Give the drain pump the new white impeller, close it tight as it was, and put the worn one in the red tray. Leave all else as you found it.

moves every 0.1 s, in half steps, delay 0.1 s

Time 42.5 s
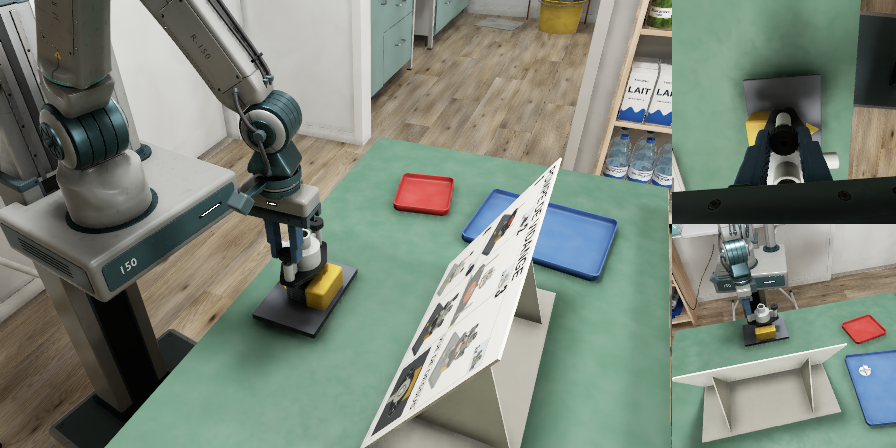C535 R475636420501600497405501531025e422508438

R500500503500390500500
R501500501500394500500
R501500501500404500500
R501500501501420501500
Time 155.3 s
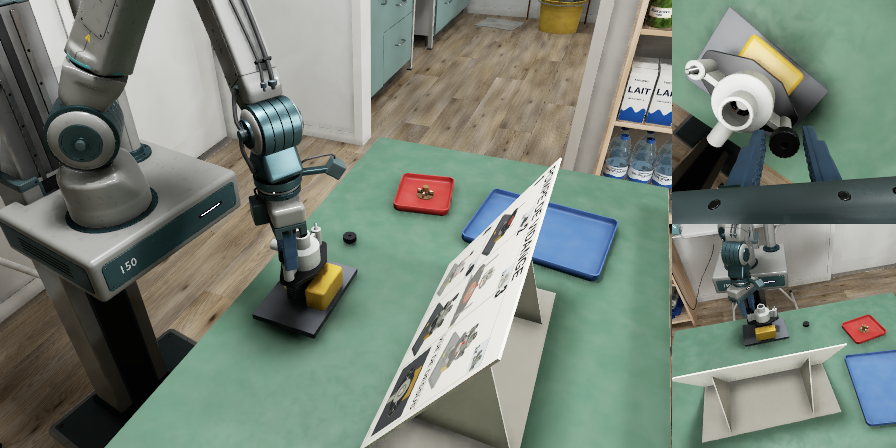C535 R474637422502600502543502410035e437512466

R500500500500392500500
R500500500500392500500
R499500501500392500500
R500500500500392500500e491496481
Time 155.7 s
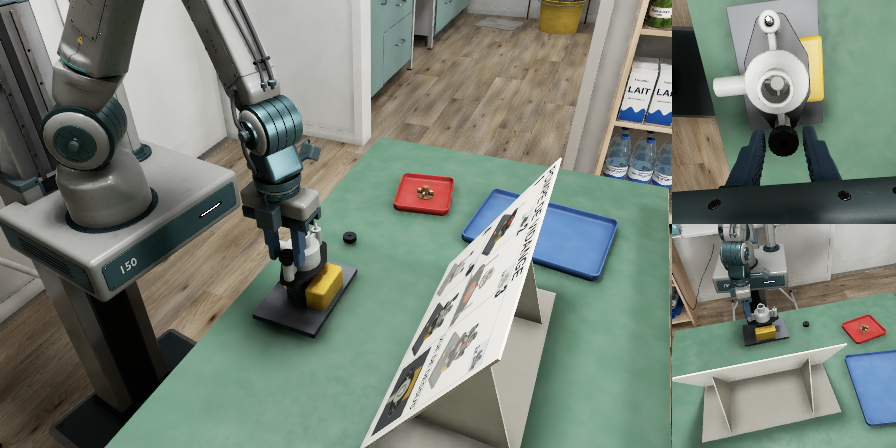C535 R474637421499600502594501466035e433510459

R501500499500392500500
R500500500500392500500
R500500500500394500500
R499498501500394500500
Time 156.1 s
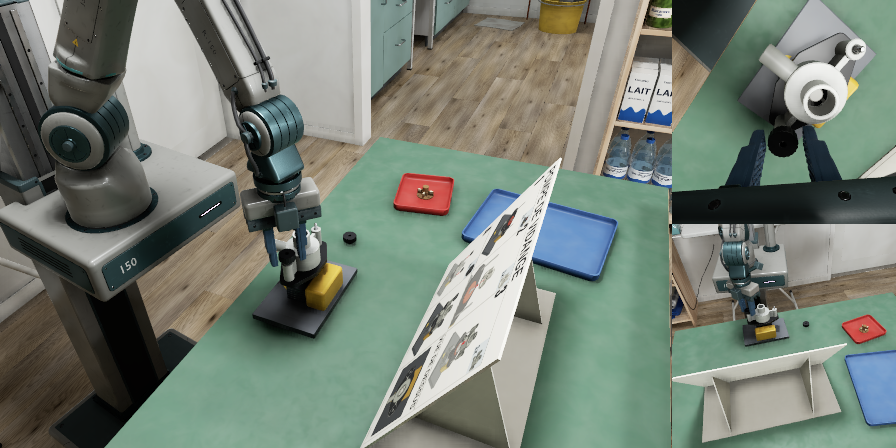C535 R474637421498600501591501541035e431509455

R499500501500392500500
R499500501500392500500
R499500499500392500500
R499498499500392500500
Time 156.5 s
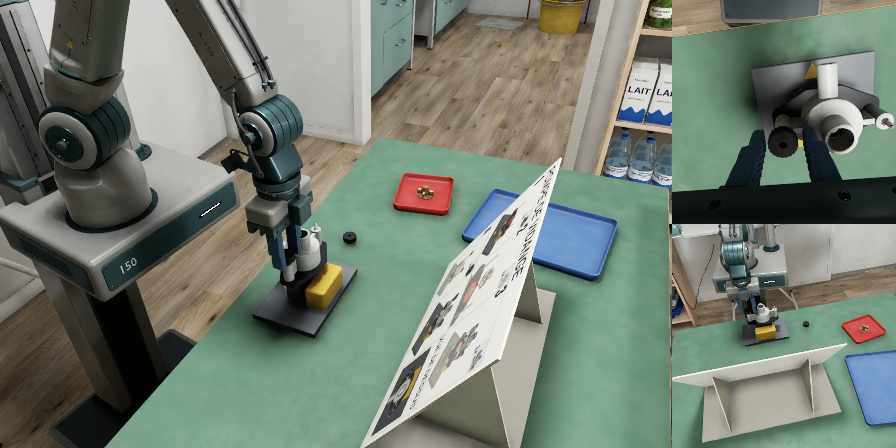C535 R473637420498600499537501593035e428508450

R500498500500392500500
R501500501500392500500
R503500500500392500500
R501500499500392500500
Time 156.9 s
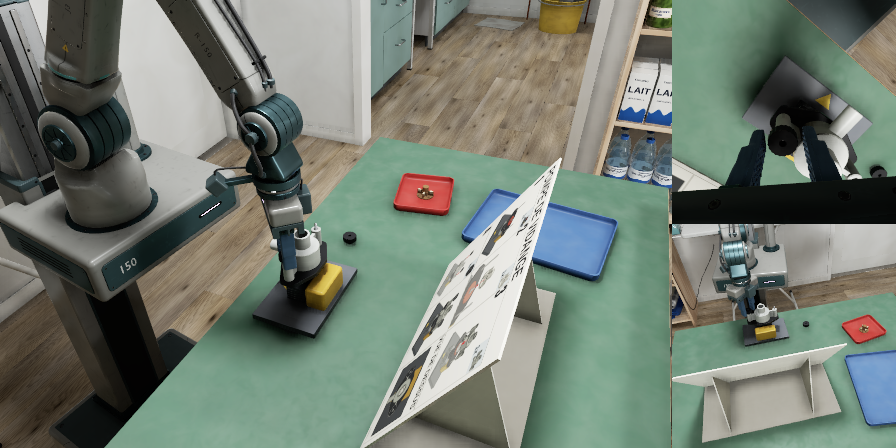C535 R474637420499600498461501592035e426508446

R500498500500392500500
R500498500500392500500
R500498500500392500500
R500500500500392500500
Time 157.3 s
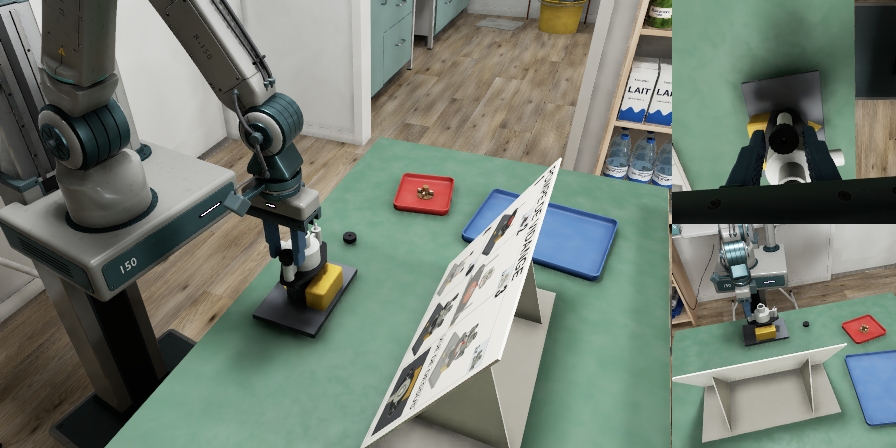C535 R475636420501600498408501539035e424508441

R500502500500394500500
R500502500500396500500e493502484
R500500500500406500500
R500498500500418500500
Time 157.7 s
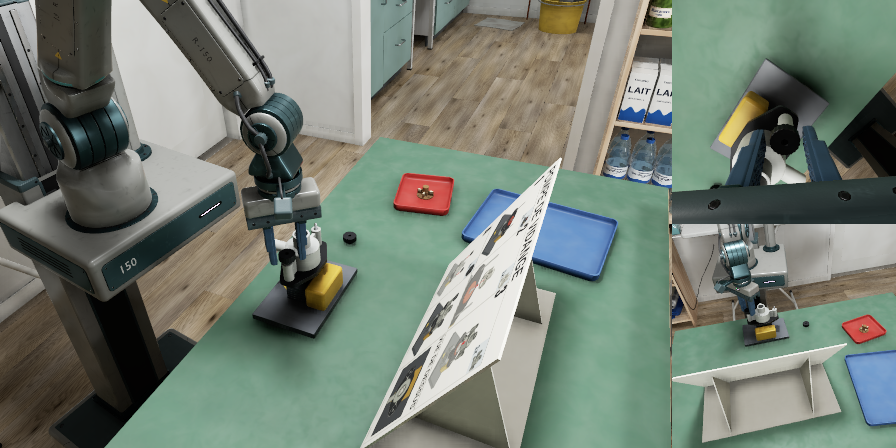C535 R475637421502600499406501465035e422509437

R500498500501440499500
R500500500501460499500
R500500500500480500500
R500500500
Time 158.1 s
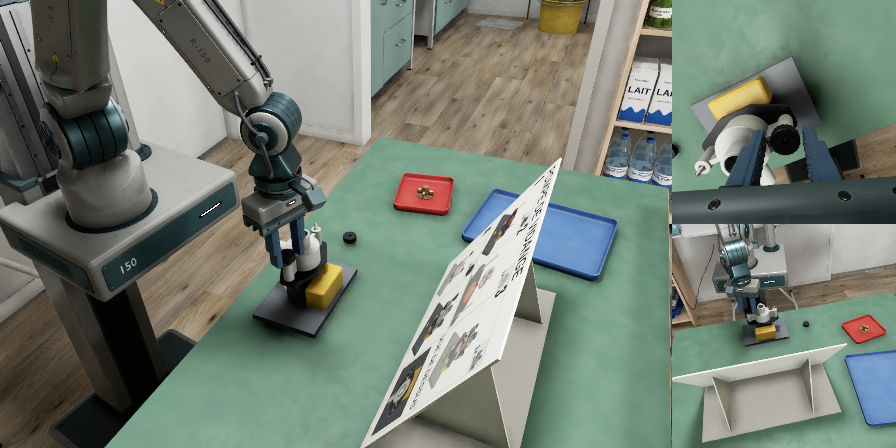C535 R475636421503600500432502427035e421509435

hold
hold
R500500500500500500465
hold
hold
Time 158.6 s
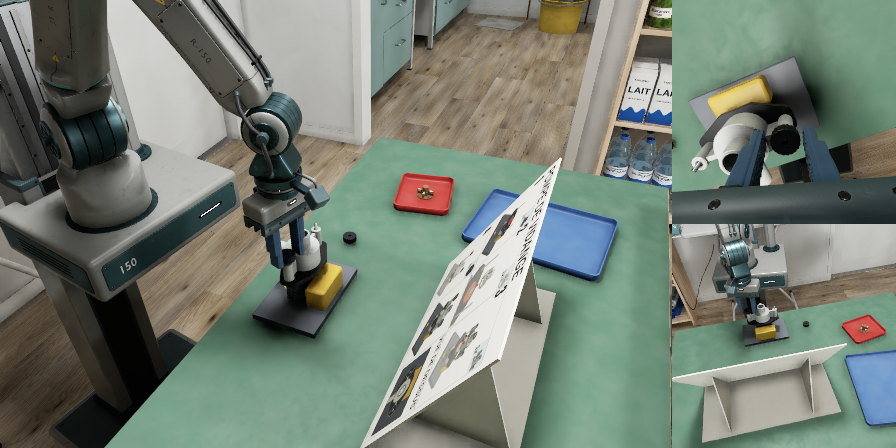C535 R475636421502600500434501425028e421509434

R501500501
hold
hold
R501500501500520500500
R501500501500542500500
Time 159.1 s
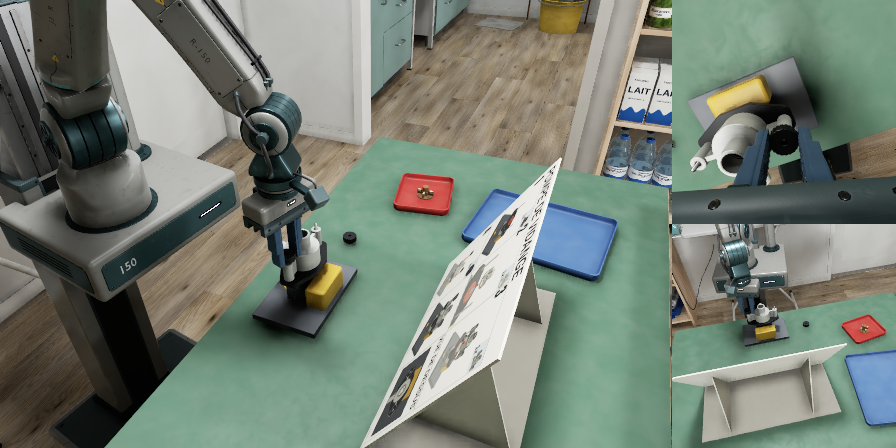C535 R475636421502600500434501425026e421509434

R501500501500562500500
R500502503500578500500
R500502503500594500500
R500502503500604500500
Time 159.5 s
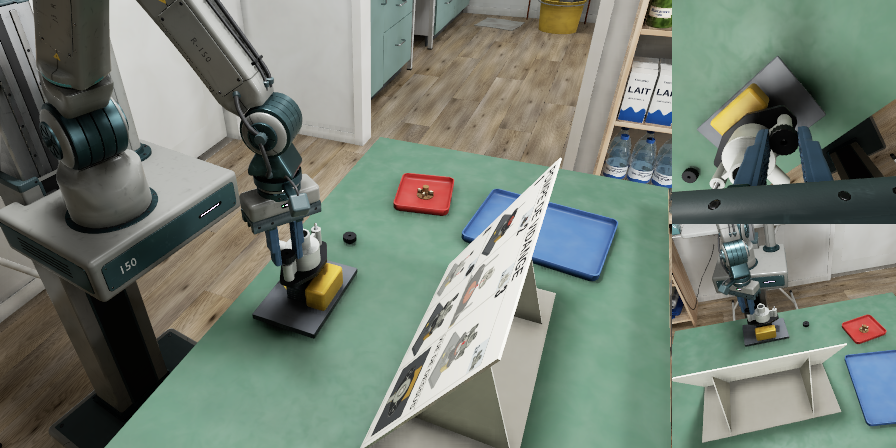C535 R475636421502600499410501456026e422509437

R501502501500608500500
R501500501500608500500
R501500501500610500500
R501500501500610500500
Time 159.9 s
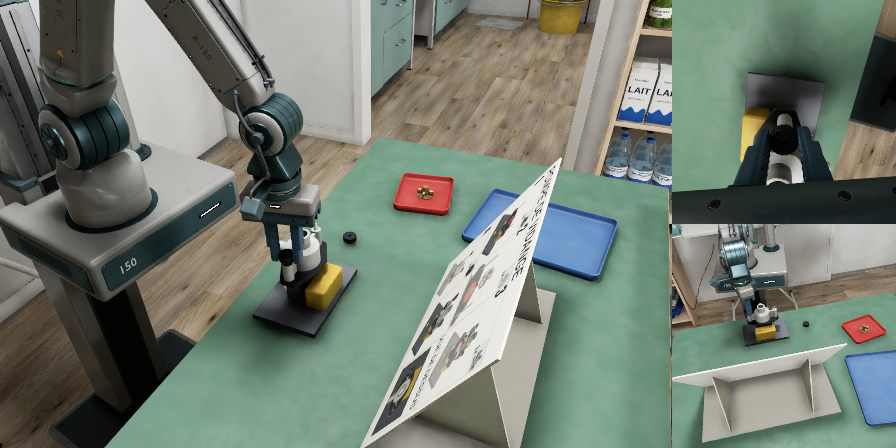C535 R475636420501600498404501529026e424508441

R501502501500608500500
R501502501500608500500
R501502501500610500500e515500527
R501502501500610500500
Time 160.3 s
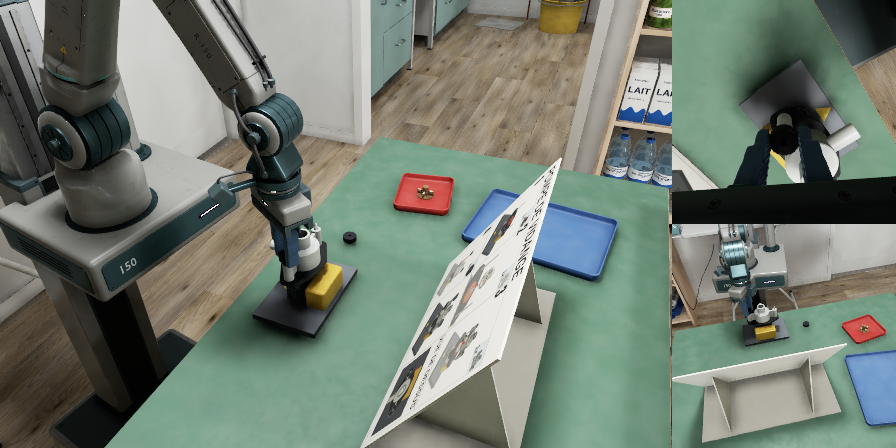C535 R474636420499600498452501588026e426508445

R501502501500608500500
R501502501500608500500
R501502501500608500500
R501502501500608500500
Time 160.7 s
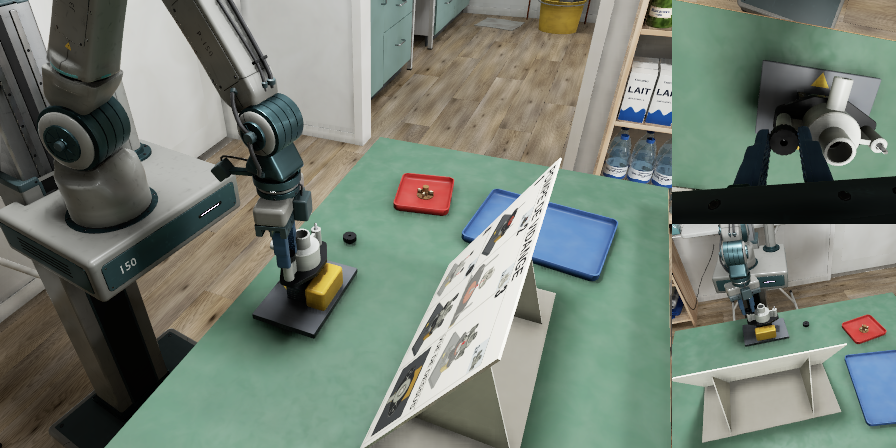C535 R474636420498600499527501596026e428508450

R501504501500608500500
R501502501500610500500
R501502501500610500500
R501502501500608500500
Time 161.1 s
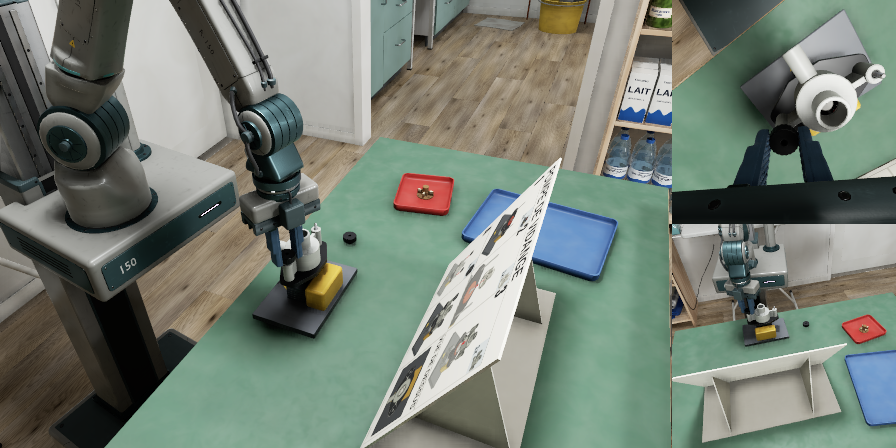C535 R473636421498600501587501550026e430509454

R501502501500608500500
R501502501500608500500
R501500501500608500500
R501500501500608500500e522510535
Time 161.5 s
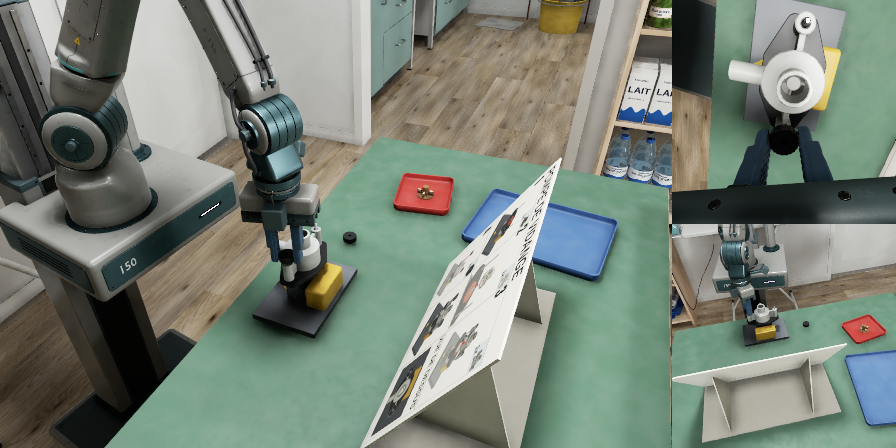C535 R474636421499600502597501475026e433510459

R501500501500610500500
R501500501500610500500
R501502501500608500500
R501502501500608500500
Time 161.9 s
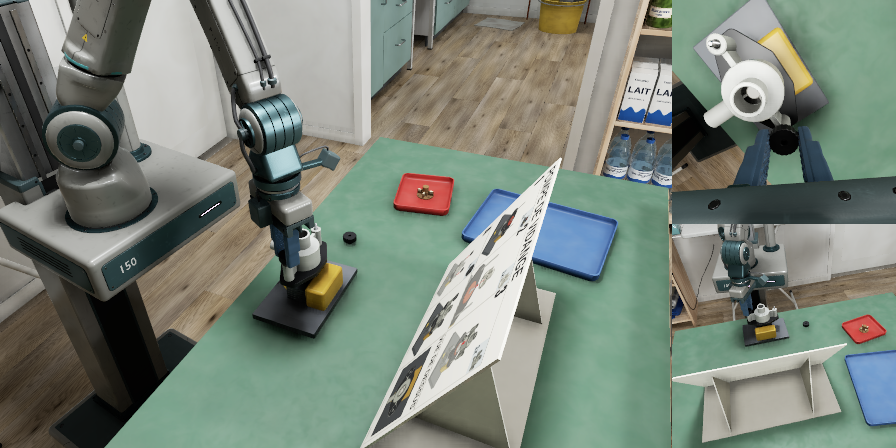C535 R474636421501600502551501414026e437512466

R501502501500608500500
R501502501500606500500
R501502501500596500500
R501502501500580500500
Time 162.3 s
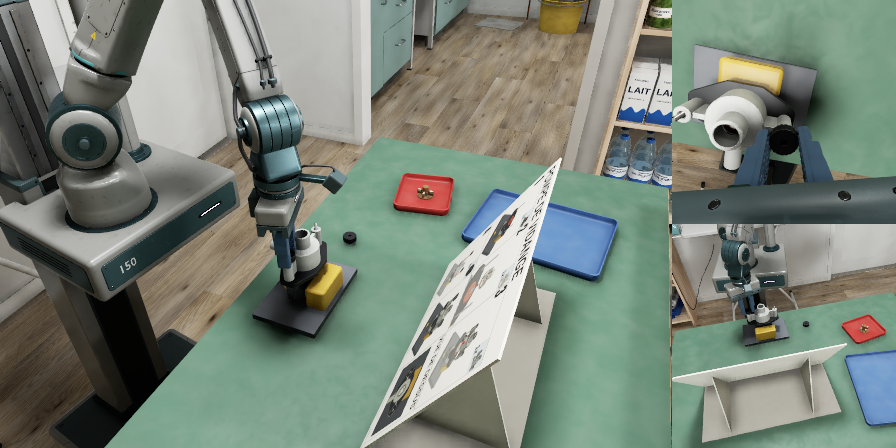C535 R475636421502600501478501403026e441515473

R501502501500560500500
R501502501500540500500
R501502501500522500500
hold
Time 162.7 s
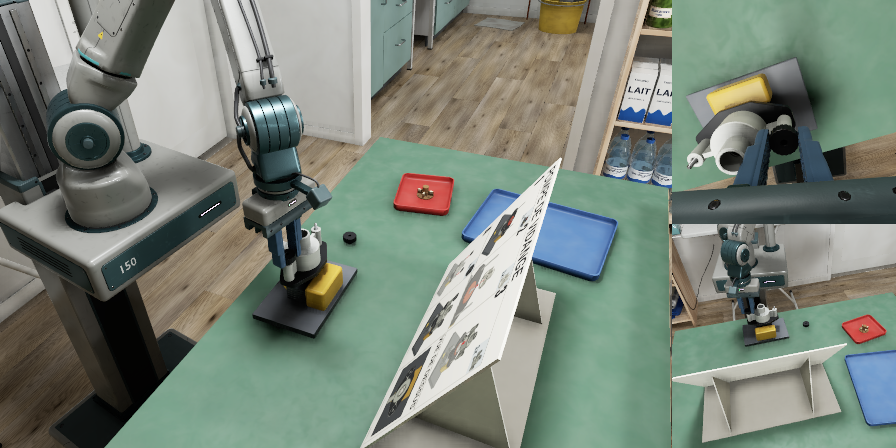C535 R475636421502600500437501423026e444518478

hold
R500502503500478500515
R500502503500456500509
R499502501500436500500
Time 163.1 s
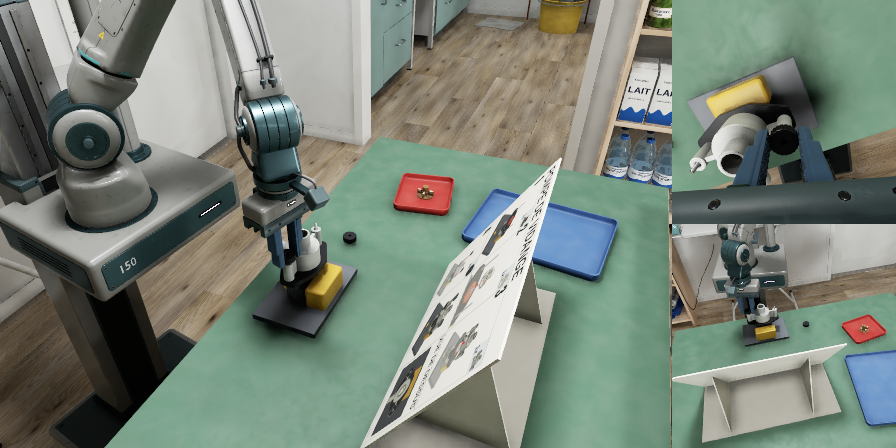C535 R475636421502600500434501425026e444518478

R499500499501422499500
R499500499500406500500
R499498499500396500500
R500498500500392500500
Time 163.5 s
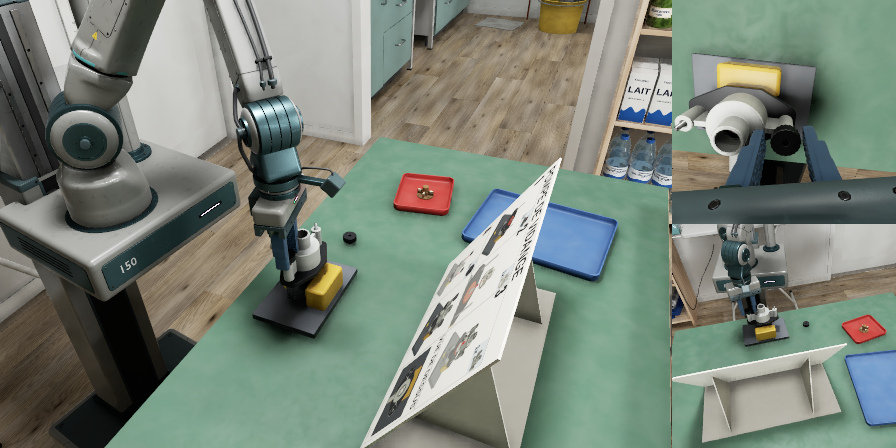C535 R475637422502600501487502401035e441514472

R500500500500392500500
R500500500500392500500
R500500500500392500500
R500500500500394500500
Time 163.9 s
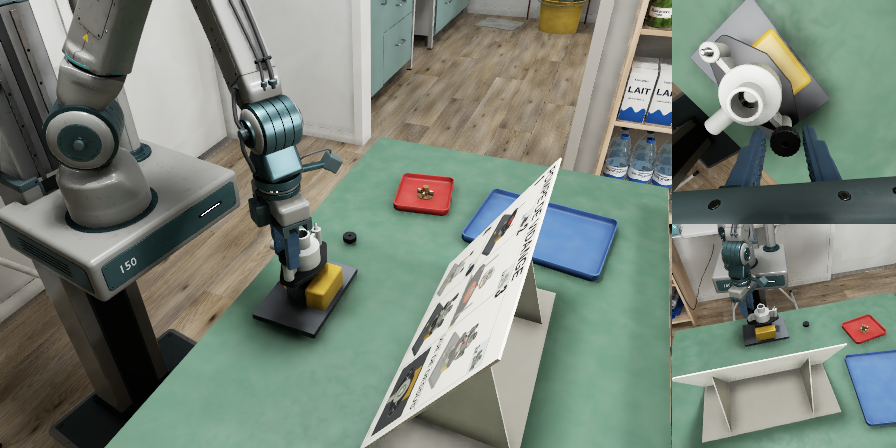C535 R474637422501600502552501414035e436511464

R500500500501394501500
R501500501501392501500
R501500499500392500500
R501500499500392500500
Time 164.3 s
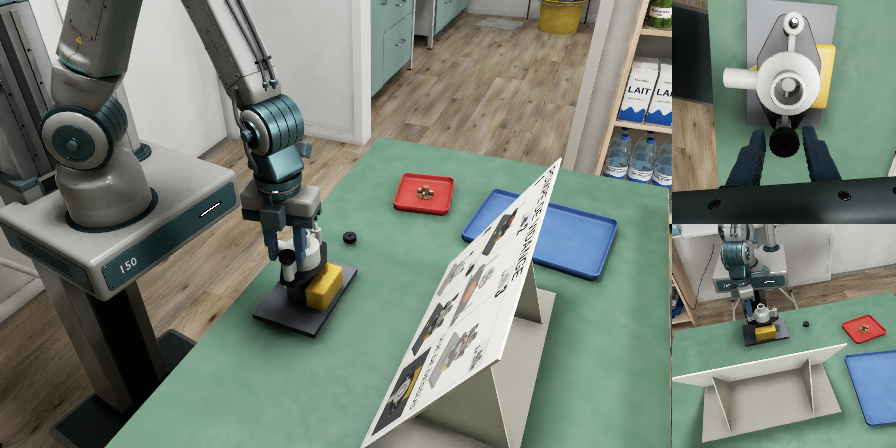C535 R474637422498600502599502484035e433510458

R500498500500392500500e488498481
R500500500500392500500
R499500501500392500500
R499500499501392501500
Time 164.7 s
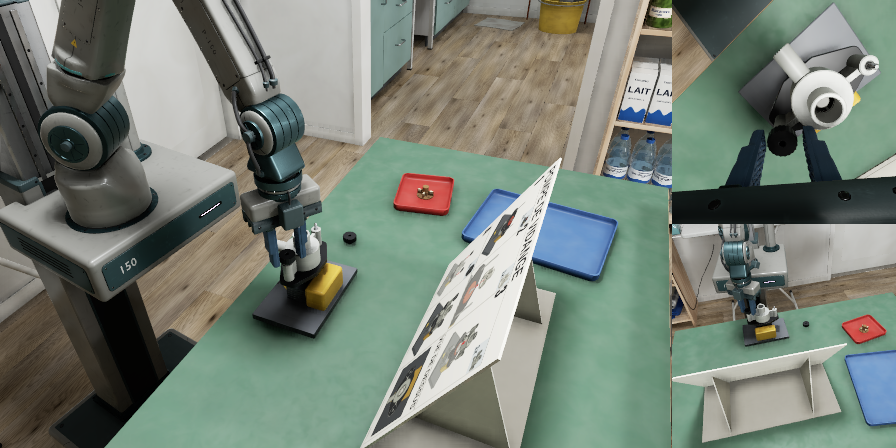C535 R474637421498600500582502558035e430509454

R499500499501392501500
R499500499500392500500
R499500499500392500500
R499500499500392500500
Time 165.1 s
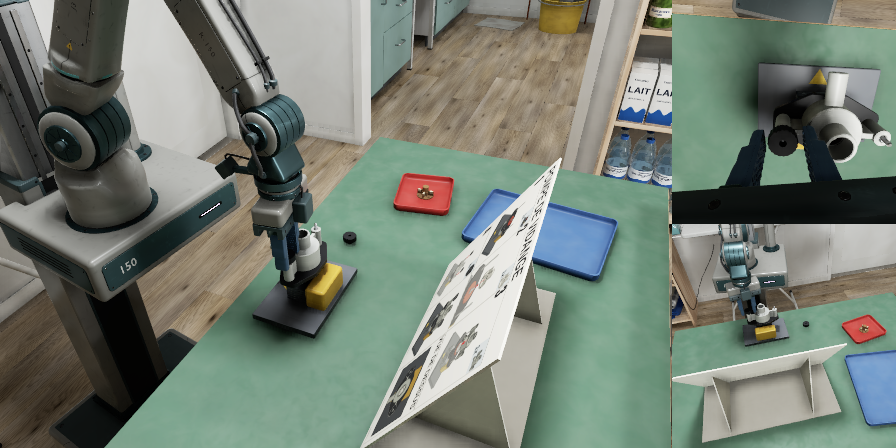C535 R474637420497600499518502598035e428508449

R501500499500392500500
R500500500500392500500
R499498499500392500500
R499498499500392500500
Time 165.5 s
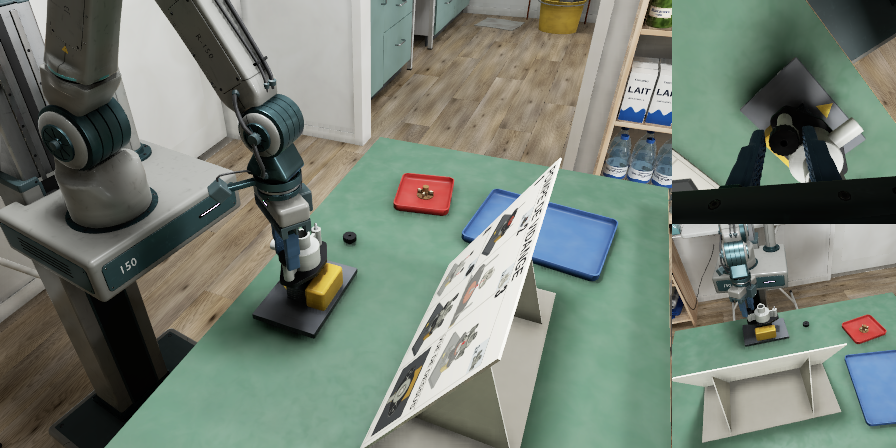C535 R474637420499600497444502583035e426508444

R501498499500392500500
R501500501500392500500
R500502500500394500500e493502484
R499500501500394500500
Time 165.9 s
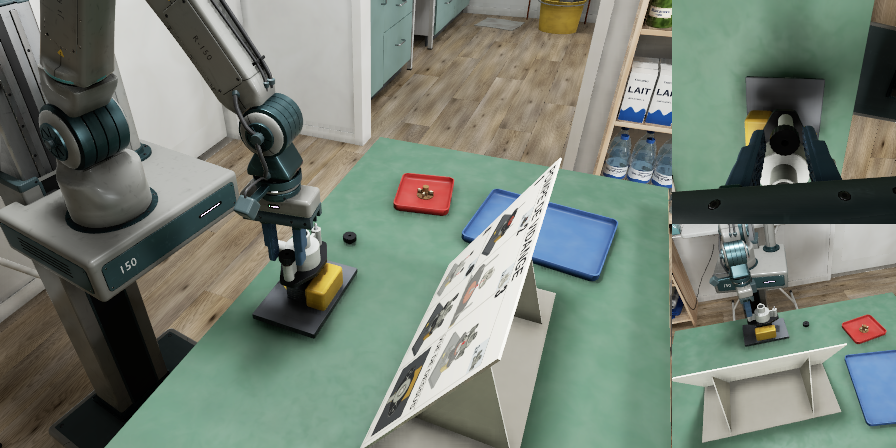C535 R475637420501600497402502520035e423508440

R499500501500394500500
R499500499500404500500
R499500499500420500500
R500500500500440500500
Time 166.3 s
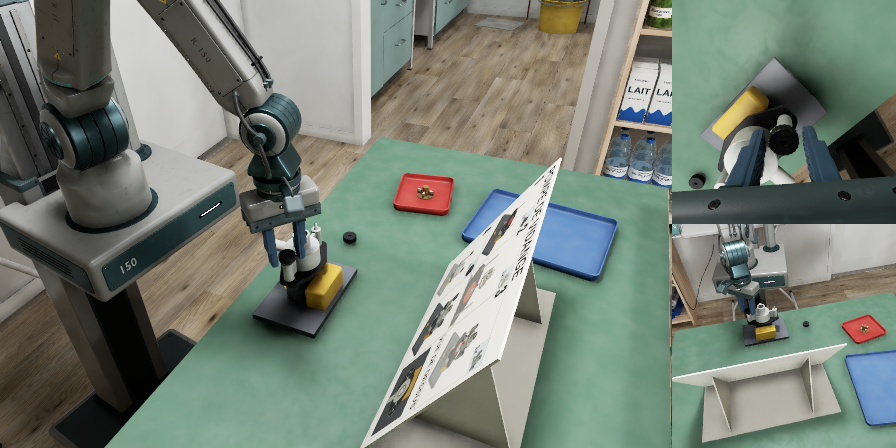C535 R475637421502600499414501449035e421509436

R500500503500460500500
R500500500500480500500
R500500500
hold
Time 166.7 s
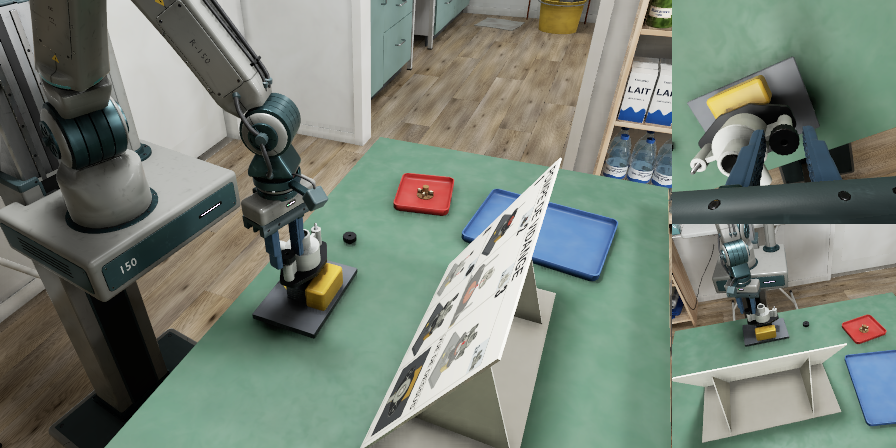C535 R475637421503600499434501425035e420509434

hold
R500500500500500500465
hold
hold
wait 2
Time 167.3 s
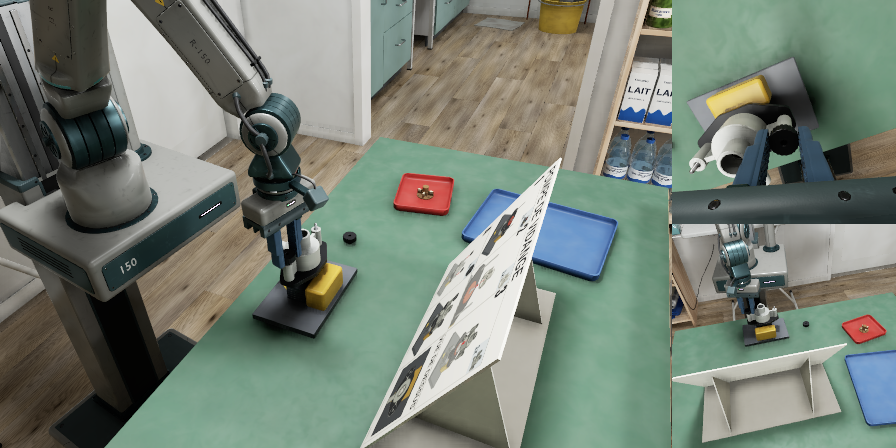C535 R475637421502600499434501425026e420509434

hold
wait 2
R500500500501520499500
R500500500501540499500
R500500500501562499500
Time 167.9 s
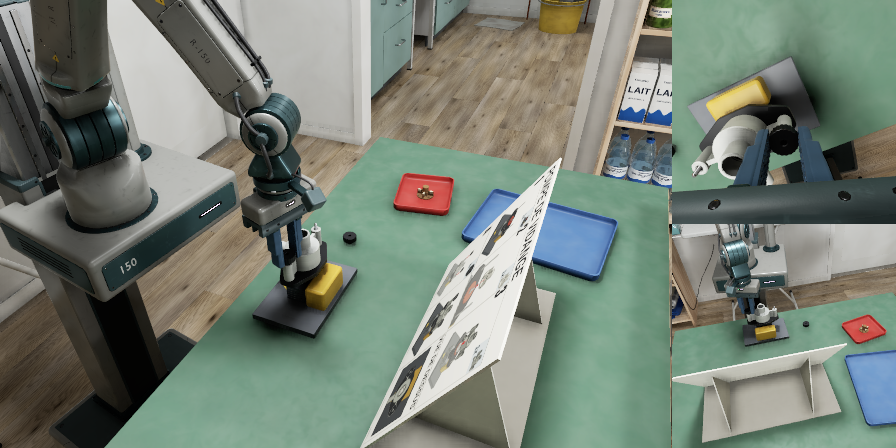C535 R475637421503600499428501431026e421509435

R500500500501578499500
R501500499501594499500
R501500499501604499500
R501500499500608500500
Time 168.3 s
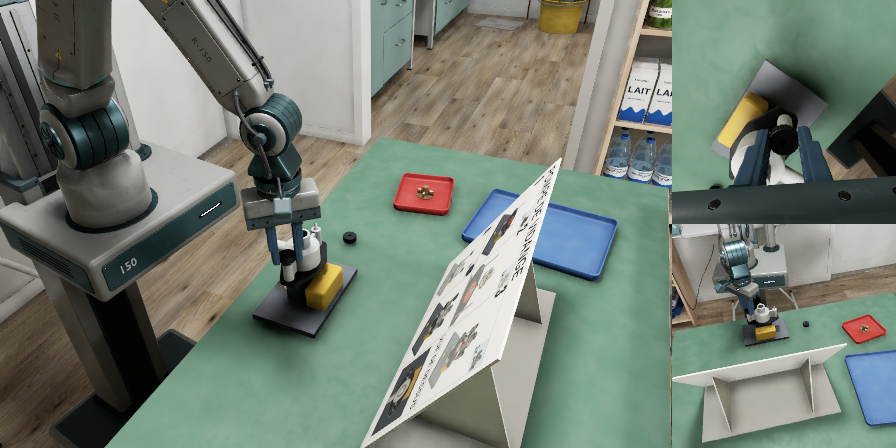C535 R475637420502600498402501482026e422509438

R501500499500608500500
R501500499500608500500
R501502499500608500500
R500502500500608500500
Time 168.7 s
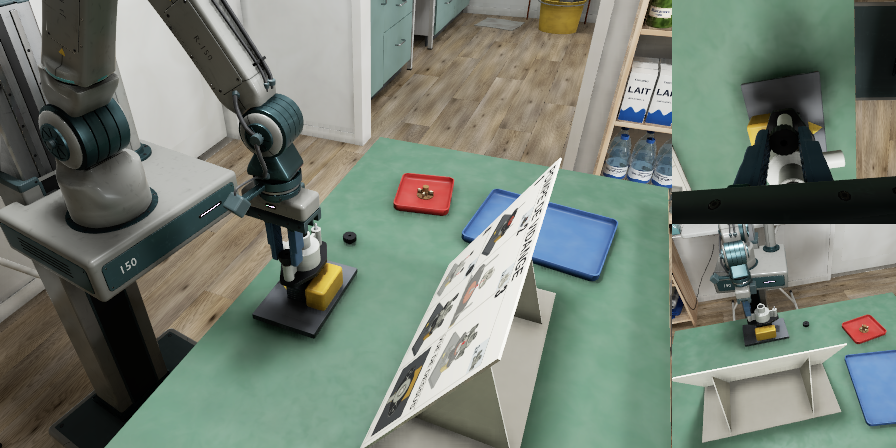C535 R475637420500600497417501556026e424508442

R500502500500608500500e515500527
R500502500500608500500
R500502500500608500500
R500502500500608500500
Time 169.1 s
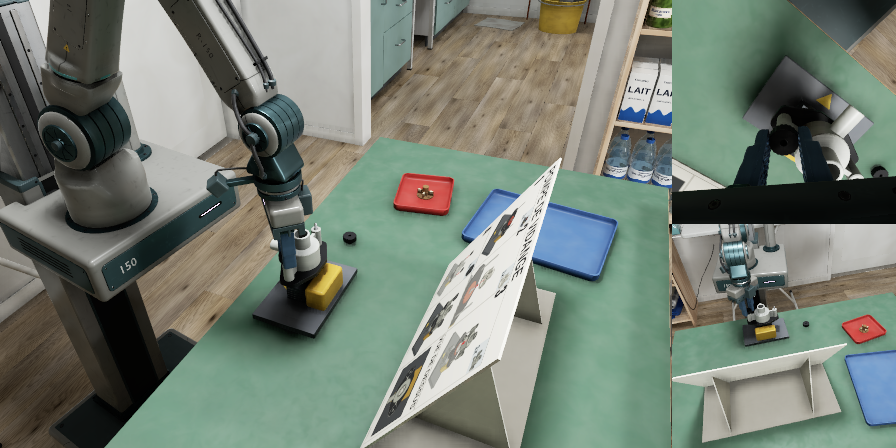C535 R474637420498600498480501598026e427508447

R500504500500608500500
R500504500500608500500
R500504500500608500500
R500504500500608500500
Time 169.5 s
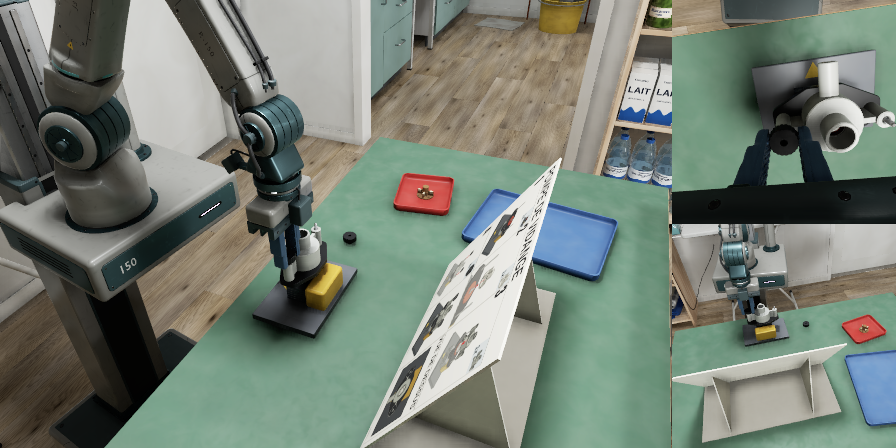C535 R473637420498600500554501584026e429509451

R503504500500608500500
R503504500500608500500
R501502501500608500500
R501502501500608500500
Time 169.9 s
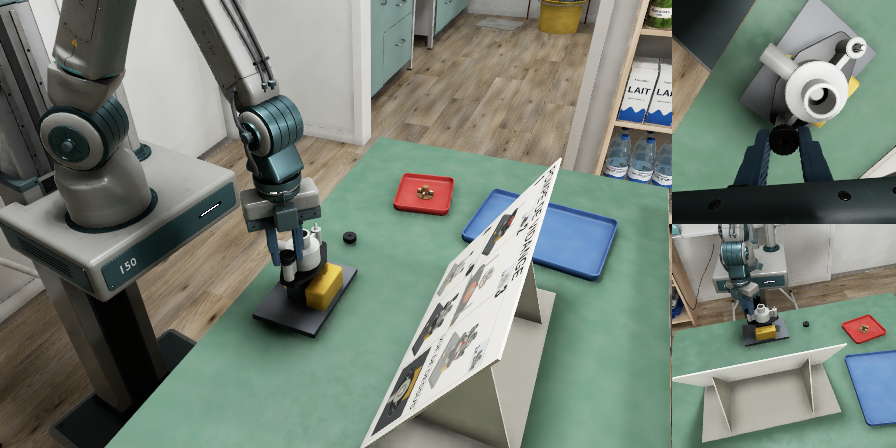C535 R473637421498600502598501522026e431509455

R501502501500608500500
R501502501500608500500e520508533
R501502501500606500500
R500502503500606500500
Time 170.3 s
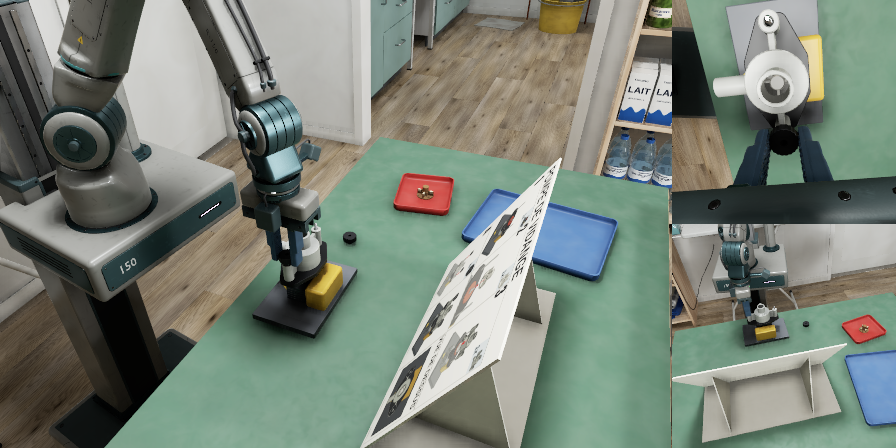C535 R474637421500600502585501448026e434510461

R500502503500608500500
R500502503500608500500
R500500503500608500500
R499500501500608500500
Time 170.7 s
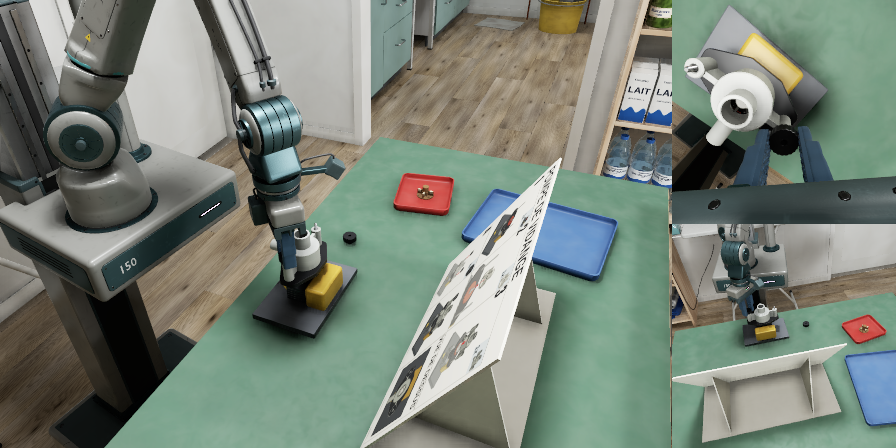C535 R474637421502600502525501403026e438512467

R499500501500606500500
R499500501500596500500
R499500501500580500500
R500500500500560500500
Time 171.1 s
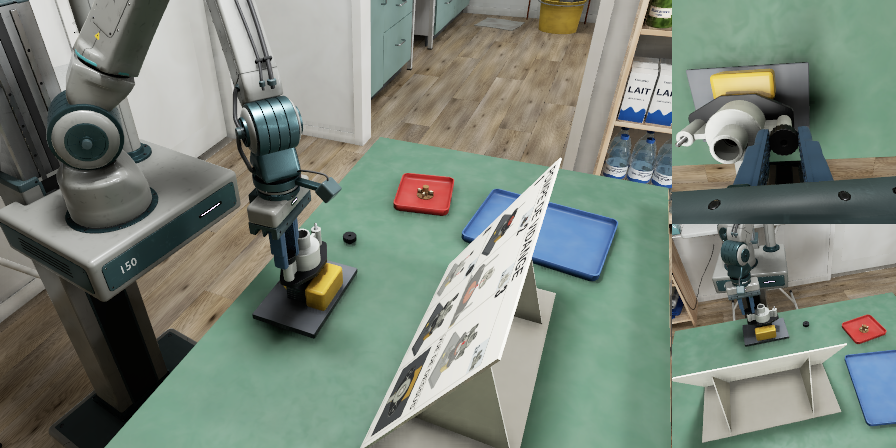C535 R475637421503600500455501411026e442516475

R500500500500540500500
R500500500500520500500
hold
hold
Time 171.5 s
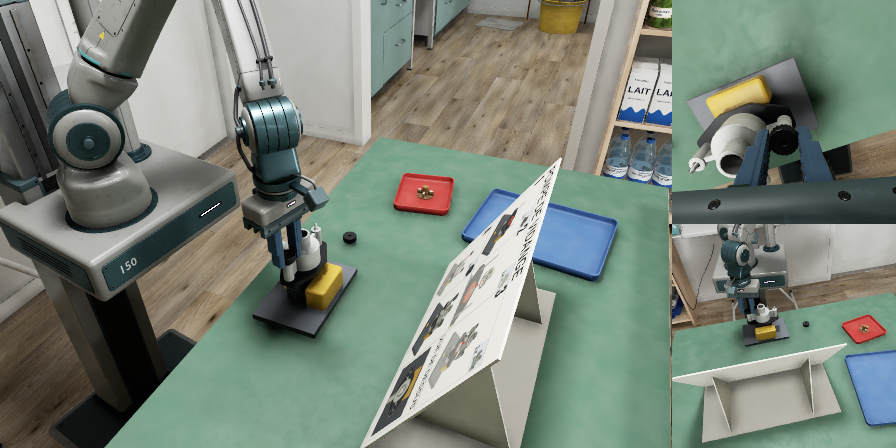C535 R475637421503600500434501424026e444518478

R500500500500482500515
R500500500500460500509
R500500500500436500500
R499500499500420500500
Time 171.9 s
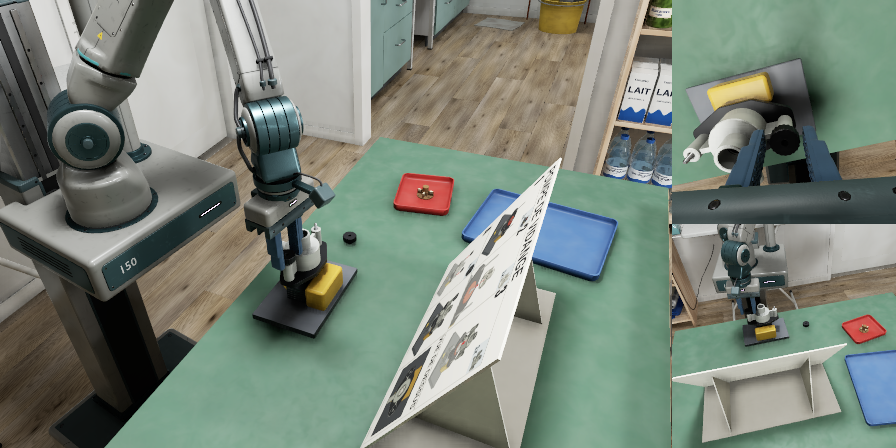C535 R475637421503600500449501414035e444517477

R500500500500406500500
R500500500500398500500
R500500500500394500500
R499500499501392501500
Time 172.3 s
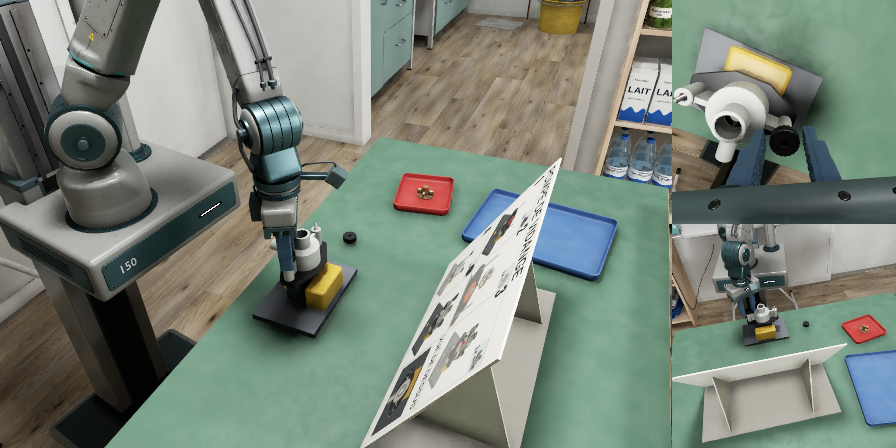C535 R474637422502600502515501401035e439513470

R499498499500392500500
R500500500500392500500
R500500500500392500500
R500500500500392500500
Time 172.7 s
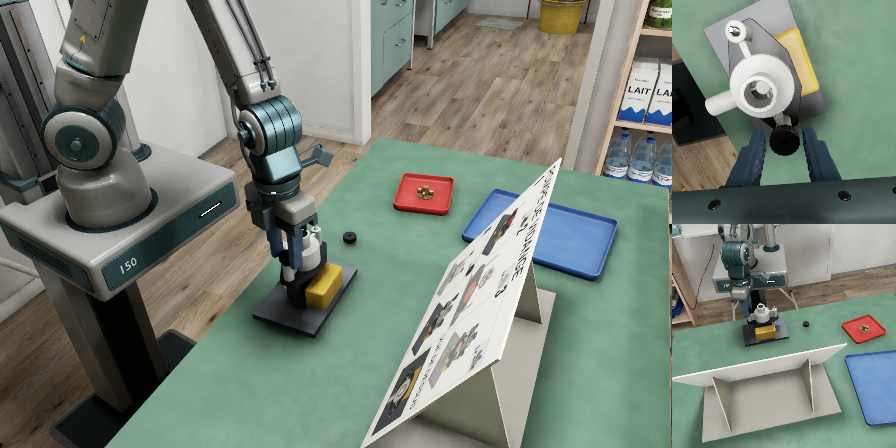C535 R474637421500600502580501440035e435511463

R500498500500392500500e487494477
R500498500501392501500
R501500501501392501500
R501500499500392500500
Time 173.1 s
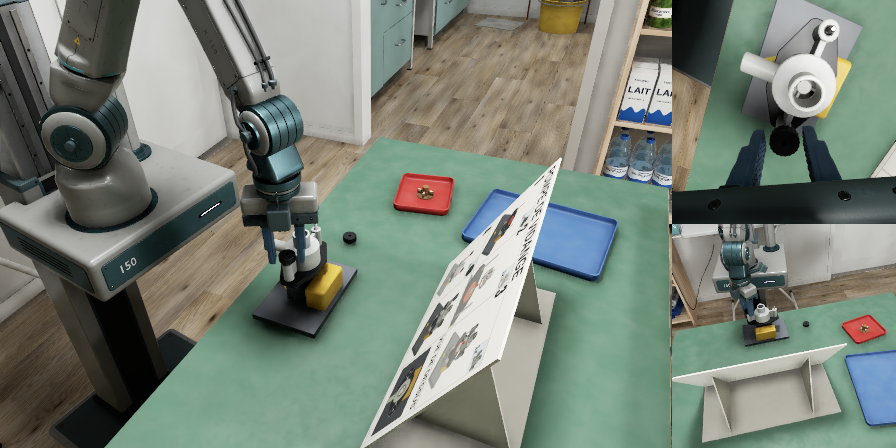C535 R473637421498600502599502513035e433509457

R499500499500392500500
R500500500500392500500
R500500500500392500500
R499500499500392500500
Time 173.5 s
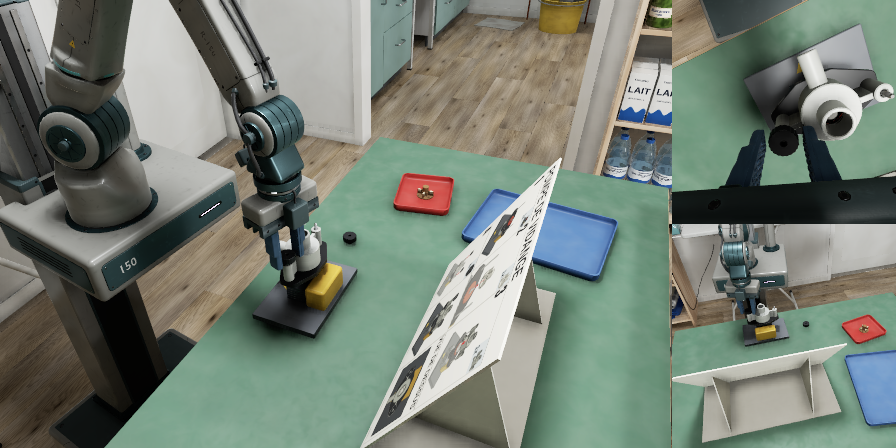C535 R474637420497600500562502579035e430509452

R499500499500392500500
R500500500500392500500
R500500500500392500500
R499500501500394500500
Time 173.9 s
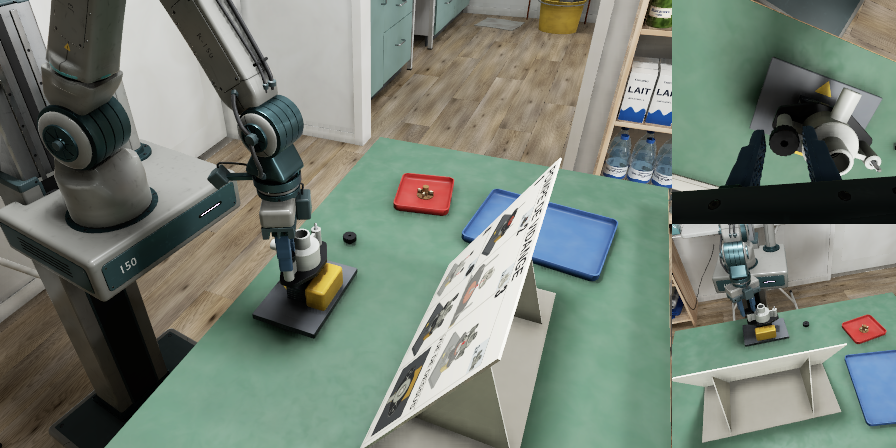C535 R474637420498600498499502600035e427508447

R500500500500394500500
R500500500500392500500
R500502500500392500500e495502486
R500502500500392500500
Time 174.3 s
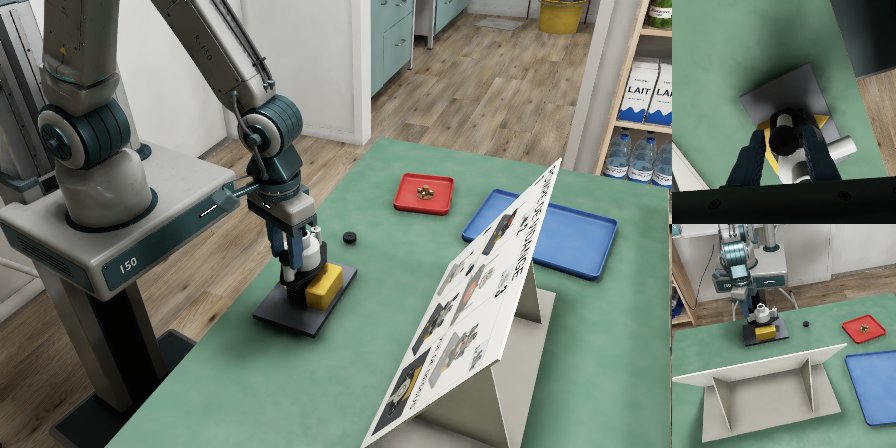C535 R474637420500600497423502564035e425508443

R501500501500392500500
R500498500500392500500
R499500499500392500500
R499500499500394500500
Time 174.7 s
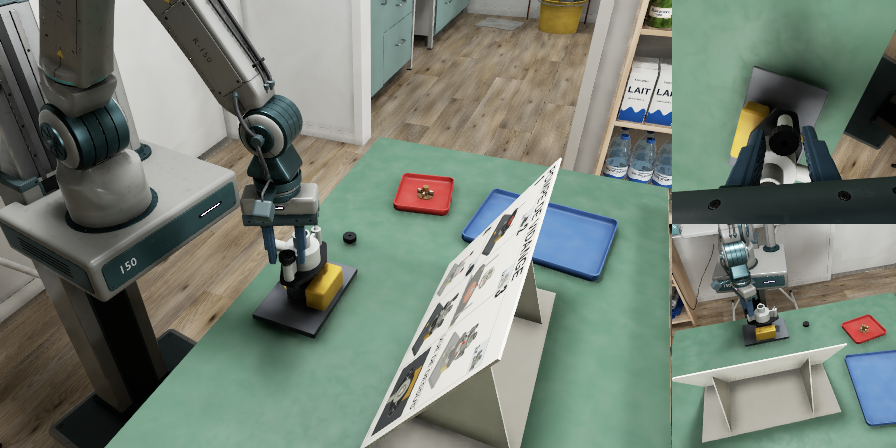C535 R475637420502600498400502492035e423509439

R500500500500404500500
R500500500500420500500
R501500501500440500500
R501498501500460500500
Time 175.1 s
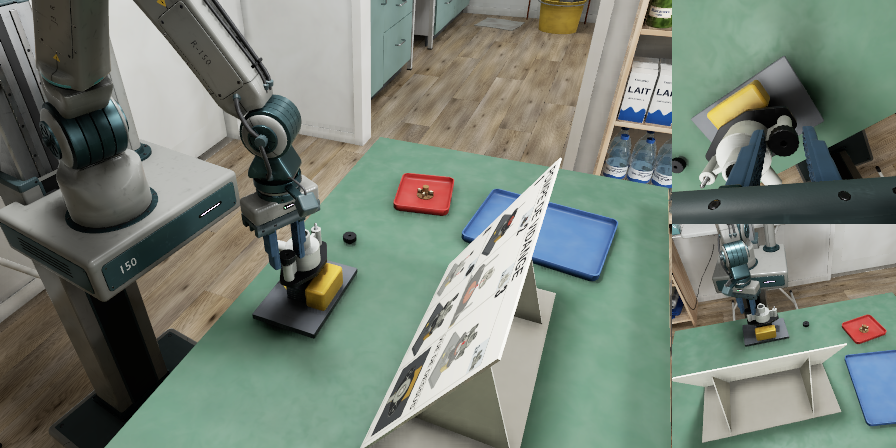C535 R475637421502600500425502434035e421509435

R500498500500480500500
R500500500
hold
hold
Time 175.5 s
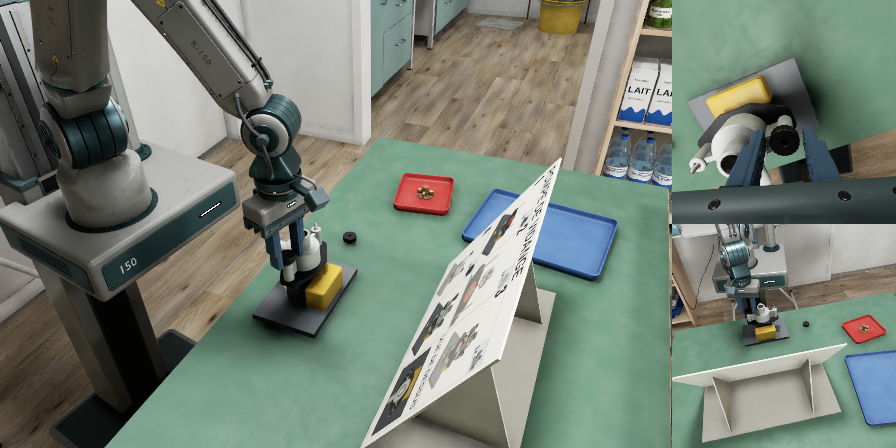C535 R475637421502600500434501425035e421509434

R500500500500500500497
R500500500500500500496
R500500500500500500497
hold
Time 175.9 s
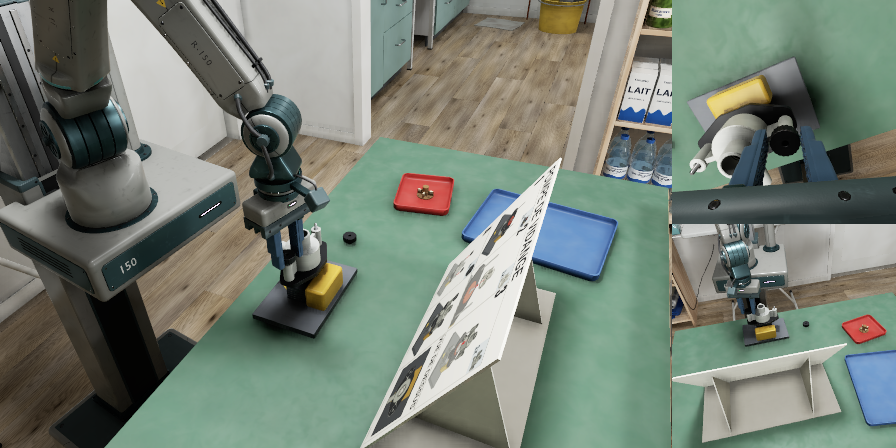C535 R475637421502600500434501425028e421509434

R500498500500500500497
hold
R501498501500500500497
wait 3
R500500500500520500500
